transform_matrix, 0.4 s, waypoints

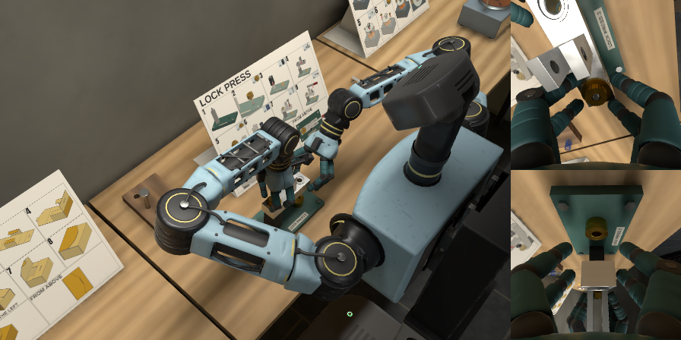R 344 -50 93, 0 64 -77, -100 0 0, 51, tips 19 -33 131, 19 34 131, -19 34 131, -19 -34 131. L 342 69 132, 0 1 -100, -91 41 0, 29, tips 19 23 131, 19 -23 131, -19 -23 131, -19 23 131. Base. Camera -129 648 1156, 43 -46 -78, -73 -68 0
right matrix: 0.002 -1.000 -0.005 0.344 -0.767 -0.005 0.642 -0.050 -0.642 0.002 -0.767 0.093; gripper: 0.051; thumb: 0.019 -0.033 0.131; index: 0.019 0.034 0.131; middle: -0.019 0.034 0.131; ring: -0.019 -0.034 0.131
left matrix: -0.411 -0.912 0.003 0.342 -0.912 0.411 0.008 0.069 -0.009 0.000 -1.000 0.132; gripper: 0.029; thumb: 0.019 0.023 0.131; index: 0.019 -0.023 0.131; middle: -0.019 -0.023 0.131; ring: -0.019 0.023 0.131
base: 0.000 0.000 0.000

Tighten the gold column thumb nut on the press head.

right matrix: 0.002 -1.000 -0.005 0.344 -0.767 -0.005 0.642 -0.050 -0.642 0.003 -0.767 0.093; gripper: 0.052; thumb: 0.019 -0.034 0.131; index: 0.019 0.035 0.131
left matrix: -0.232 -0.973 0.001 0.340 -0.973 0.232 0.008 0.070 -0.008 0.001 -1.000 0.134; thumb: 0.019 0.023 0.132; index: 0.019 -0.023 0.132
